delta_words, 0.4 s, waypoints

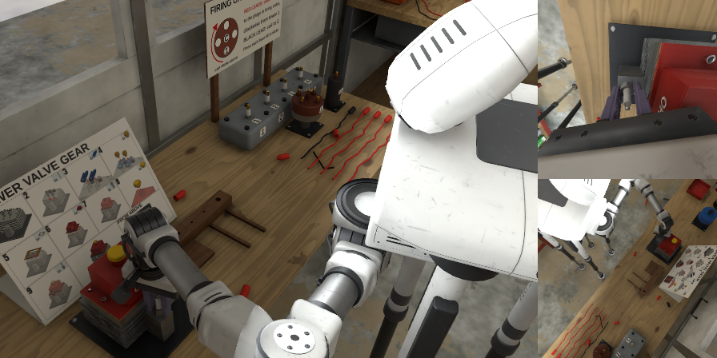R -180 852 595, 0 100 0, -96 0 29, 22. Base. Camera 957, 3 64 76, 100 -5 0

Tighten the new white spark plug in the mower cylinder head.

R right 1 cw 54 close 6 B500500500
